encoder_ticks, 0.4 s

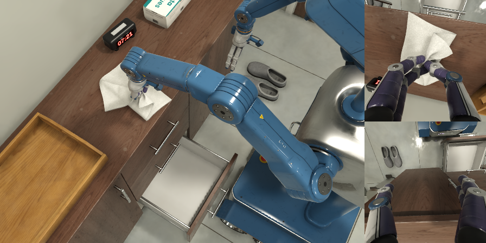R joints 149 -4 110 5 -37 -91, 503 -209 802, 0 -1 -100, 1 100 -1, 126, tips 0 -75 146, 12 74 147, -12 74 147. L joints 132 -2 62 10 -59 -87, 699 174 892, 17 -13 -98, -8 99 -14, 0, tips 0 6 146, 12 -8 147, -12 1 144. Torso joints 556. Camera 213 629 1955, 25 -36 -90, -85 -53 -2
3739,2002,3305,2106,1626,1008,126,0,-75,146,12,74,147,-12,74,147,3555,2021,2756,2162,1377,1057,0,0,6,146,12,-8,147,-12,1,144,556

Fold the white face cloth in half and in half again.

3739,2002,3304,2106,1625,1008,126,0,-75,146,12,74,147,-12,74,147,3546,2019,2748,2165,1369,1053,0,0,-2,142,12,1,144,-12,1,143,556
